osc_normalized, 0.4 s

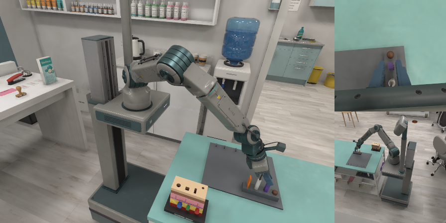R 728 -152 95, 57 3 -82, 5 -100 0, 21. Base. Camera 515 -763 666, -30 81 -50, 93 37 5

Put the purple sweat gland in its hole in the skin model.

[0.027, -0.003, -0.080, 0.012, -0.009, -0.005, 0.62, 0.000, 0.000, 0.000]
